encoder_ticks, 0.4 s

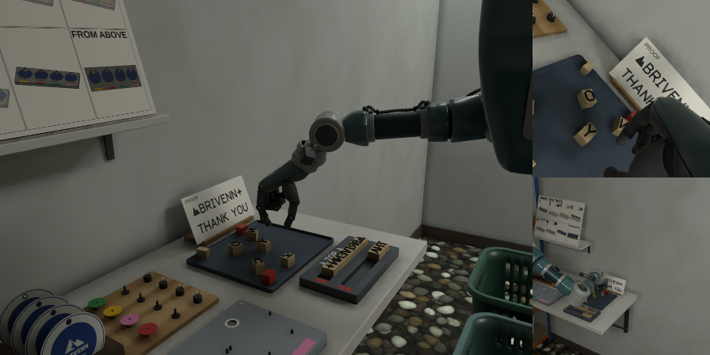R joints 3 59 -16 99 53 -48 6, 499 -353 60, 0 -1 -100, 98 19 0, 15, tips 15 26 124, 15 68 125, 7 43 74, -10 40 66, -21 39 59. Torso joints 780. Base. Camera 87 390 412, 49 -83 -29, -87 -50 -3
2083,2715,1869,3170,2651,1506,2116,15,15,26,124,15,68,125,7,43,74,-10,40,66,-21,39,59,780,0,0,2048

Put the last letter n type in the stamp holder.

2240,2648,1798,3038,2714,1471,1970,15,15,26,124,15,68,125,6,43,74,-10,40,67,-21,39,59,780,0,0,2048
